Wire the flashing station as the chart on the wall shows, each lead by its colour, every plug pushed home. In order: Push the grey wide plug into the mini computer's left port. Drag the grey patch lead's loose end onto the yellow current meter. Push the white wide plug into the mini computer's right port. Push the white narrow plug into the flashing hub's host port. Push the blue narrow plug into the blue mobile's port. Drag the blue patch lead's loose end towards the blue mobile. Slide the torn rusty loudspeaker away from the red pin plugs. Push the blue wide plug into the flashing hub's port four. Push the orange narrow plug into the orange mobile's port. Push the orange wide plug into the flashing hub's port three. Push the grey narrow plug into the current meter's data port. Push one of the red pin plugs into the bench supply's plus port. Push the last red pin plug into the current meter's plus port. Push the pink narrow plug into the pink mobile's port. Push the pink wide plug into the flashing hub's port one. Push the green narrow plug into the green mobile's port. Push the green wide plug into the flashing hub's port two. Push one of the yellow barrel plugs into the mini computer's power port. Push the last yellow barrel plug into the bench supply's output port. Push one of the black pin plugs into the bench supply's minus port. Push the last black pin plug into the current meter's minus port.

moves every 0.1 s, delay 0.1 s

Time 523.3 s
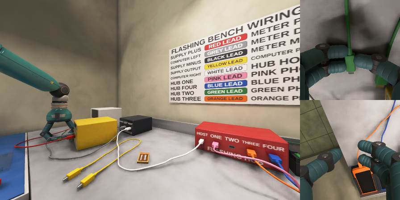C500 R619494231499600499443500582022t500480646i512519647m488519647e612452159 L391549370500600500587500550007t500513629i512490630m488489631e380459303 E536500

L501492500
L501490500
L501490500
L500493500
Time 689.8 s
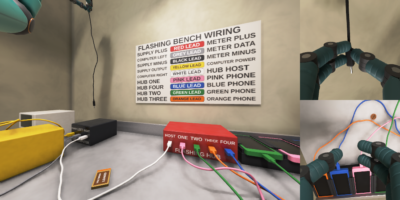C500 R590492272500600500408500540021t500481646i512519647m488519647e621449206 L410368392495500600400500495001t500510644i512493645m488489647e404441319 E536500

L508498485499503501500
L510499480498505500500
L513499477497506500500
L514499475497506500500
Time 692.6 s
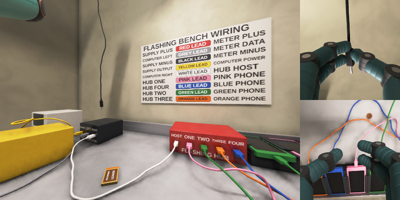C500 R589492273500600500408500539021t500481646i512519647m488519647e621449207 L437366360528514595404500528001t500509644i512493646m488489647e411431318 E536500

L519501508500503500500 B497499516
L522499507500504500500 B496499518
L523500509500504500500 B496499519
L523500509500504500500 B495500520
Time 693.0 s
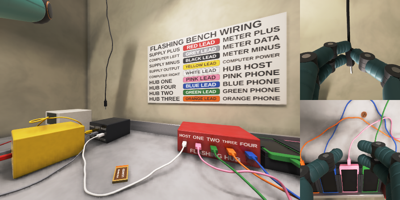C499 R589491270500600500408500540021t500481646i512519647m488519647e620448203 L446366362534514593406500534001t500509644i512493646m488489647e415431320 E536500

L525500510500504500500 B495500521
L525500509500505500500 B495499521
L527500508500505500500 B495499522
L529499508500505500500 B495499523
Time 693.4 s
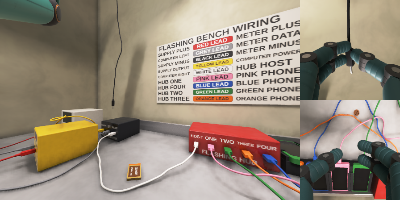C499 R590490271500600500408500539021t500481646i512519647m488519647e621447204 L458365366539514591408500540001t500509644i512493646m488489647e421429322 E536500

L529500509500505500500 B495499524
L529500508501505500500 B495499524
L530500507501505500500 B495499524
L530500507500505500500 B495499524
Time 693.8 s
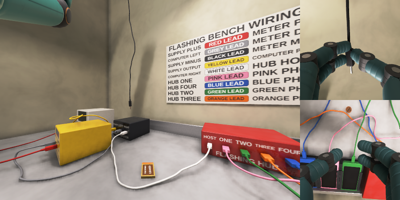C500 R585496269500600500408500539021t500481646i512519647m488519647e615452201 L466370368546514588412500547001t500509644i512493646m488489647e421435322 E536500

L530500507500505500500 B494499524
L530500505500505500500 B494499524
L528500504500505499500 B495499523
L528500504500505499500 B495499523
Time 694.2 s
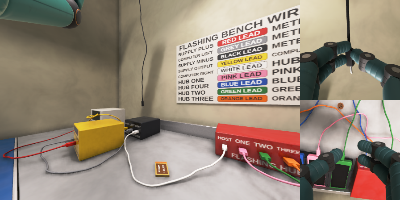C500 R590494270500600500408500539021t500481646i512519647m488519647e621451203 L484368372553514584415500553001t500509644i512493646m488489647e434432326 E536500

L529500505500504500500 B495499522
L527500503501504500500 B495499521
L526499502501504500500 B496499521
L524500502500504500500 B496499520
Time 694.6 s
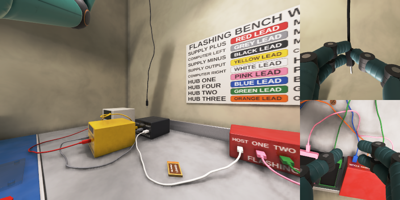C500 R589493269500600500408500540021t500481646i512519647m488519647e619450202 L496368373559514580419500559001t500509644i512493646m488489647e440431327 E536500

L523500502500504500500 B496499518
L521500501500504500500 B496500517
L520500500500503500500 B496500516
L517500501500503500500 B497499514
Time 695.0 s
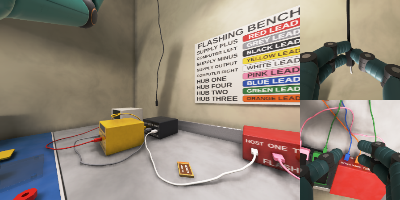C500 R590494270500600500408500539021t500481646i512519647m488519647e621450204 L508369374563514577423500563001t500509644i512493646m488489647e446431326 E536500

L516500500500503500500 B497499513
L515500500500502500500 B497500511
L512500500500502500500 B498500509
L509499500 B499500508
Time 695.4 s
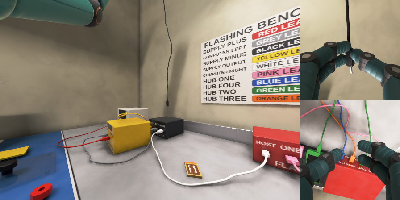C500 R591491269500600500408500540021t500481646i512519647m488519647e621448202 L515366374566514574425500567001t500509644i512493646m488489647e451428326 E536500

L508500500500501500500 B499500507
L506500500 B499500504
L503500500 B499499502
hold
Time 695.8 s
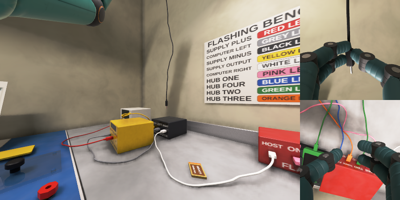C500 R591491269500600500408500540021t500481646i512519647m488519647e621448202 L518366374567514573427500568001t500509644i512493646m488489647e453428326 E536500

hold
hold
hold
hold
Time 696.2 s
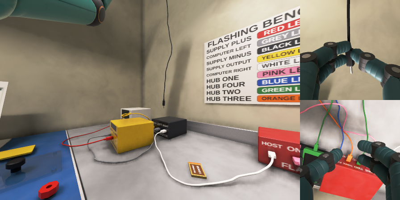C500 R591491269500600500408500540021t500481646i512519647m488519647e621448202 L519366374567514573426500568001t500509644i512493646m488489647e453427326 E536500

hold
hold
hold
hold
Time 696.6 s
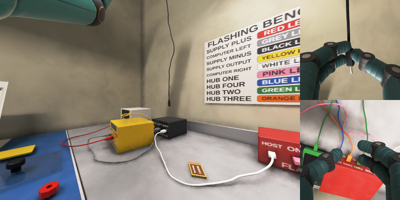C500 R591491269500600500408500540021t500481646i512519647m488519647e621448202 L519366374567514573426500568001t500509644i512493646m488489647e453427326 E536500

hold
hold
hold
hold
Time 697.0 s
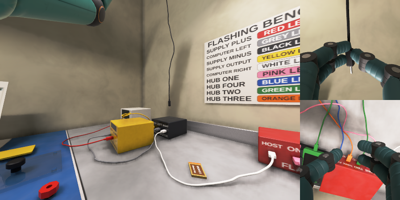C500 R591491269500600500408500540021t500481646i512519647m488519647e621448202 L519366374567514573426500568001t500509644i512493646m488489647e453428326 E536500

hold
hold
hold
hold
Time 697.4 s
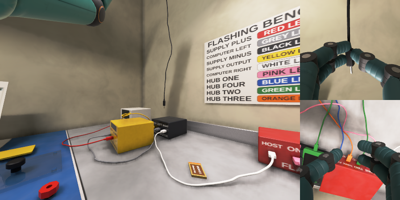C500 R591491269500600500408500540021t500481646i512519647m488519647e621448202 L519366374567514573426500568001t500509644i512493646m488489647e453428326 E536500

hold
hold
hold
hold
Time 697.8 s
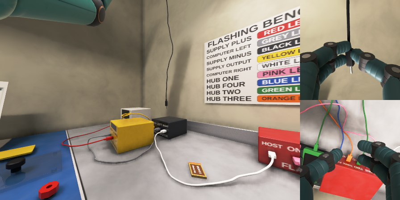C500 R591491269500600500408500540021t500481646i512519647m488519647e621448202 L519366374567514573426500568001t500509644i512493646m488489647e453427326 E536500

hold
hold
hold
hold
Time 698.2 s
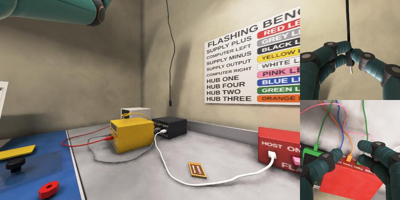C500 R591491269500600500408500540021t500481646i512519647m488519647e621448202 L519366374567514573426500568001t500509644i512493646m488489647e453427326 E536500

hold
hold
hold
hold
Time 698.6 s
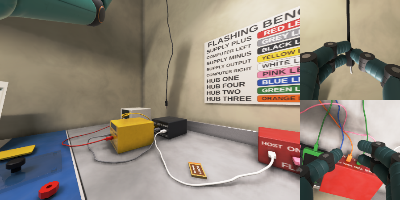C500 R591491269500600500408500540021t500481646i512519647m488519647e621448202 L519366374567514573426500568001t500509644i512493646m488489647e453427326 E536500

hold
hold
hold
hold
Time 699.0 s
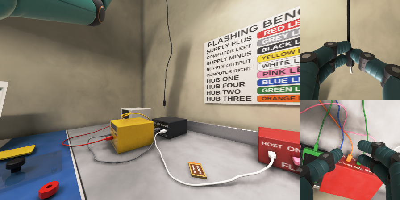C500 R591491269500600500408500540021t500481646i512519647m488519647e621448202 L519366374567514573426500568001t500509644i512493646m488489647e453427326 E536500

hold
hold
hold
hold
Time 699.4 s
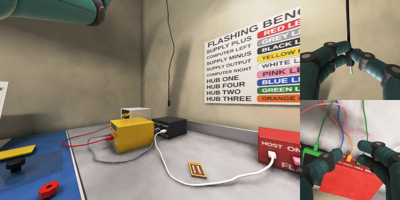C500 R591491269500600500408500540021t500481646i512519647m488519647e621448202 L519366374567514573426500568001t500509644i512493646m488489647e453427326 E536500

hold
hold
hold
hold
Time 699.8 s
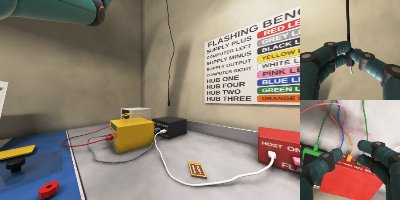C500 R591491269500600500408500540021t500481646i512519647m488519647e621448202 L519366374567514573426500568001t500509644i512493646m488489647e453427326 E536500

hold
hold
hold
hold
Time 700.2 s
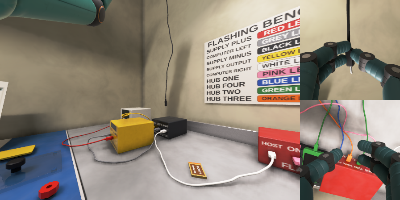C500 R591491269500600500408500540021t500481646i512519647m488519647e621448202 L519366374567514573426500568001t500509644i512493646m488489647e453427326 E536500

hold
hold
hold
hold
